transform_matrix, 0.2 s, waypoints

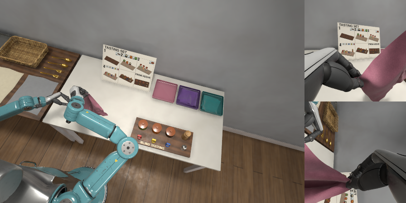R 546 -68 1215, 55 -16 -82, 58 78 24, 0, tips 17 40 126, 22 48 125, 7 45 125. L 530 81 1032, 0 -78 -63, -100 3 -4, 0, tips 15 -39 125, 21 -51 126, 5 -46 123. Base. Camera 171 -463 2051, 46 3 -89, 25 -96 10
right matrix: -0.595 0.584 0.553 0.546 0.609 0.776 -0.164 -0.068 -0.525 0.239 -0.817 1.215; gripper: 0.000; thumb: 0.017 0.040 0.126; index: 0.022 0.048 0.125; middle: 0.007 0.045 0.125
left matrix: -0.055 -0.998 0.003 0.530 -0.625 0.033 -0.780 0.081 0.779 -0.045 -0.626 1.032; gripper: 0.000; thumb: 0.015 -0.039 0.125; index: 0.021 -0.051 0.126; middle: 0.005 -0.046 0.123
base: 0.000 0.000 0.000

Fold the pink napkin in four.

right matrix: -0.539 0.691 0.482 0.543 0.716 0.677 -0.169 -0.077 -0.443 0.254 -0.860 1.206; gripper: 0.001; thumb: 0.018 0.073 0.112; index: 0.019 0.030 0.117; middle: 0.005 0.037 0.120
left matrix: -0.058 -0.998 0.020 0.527 -0.690 0.025 -0.723 0.095 0.722 -0.056 -0.690 1.048; thumb: 0.018 -0.070 0.111; index: 0.019 -0.029 0.116; middle: 0.005 -0.042 0.121
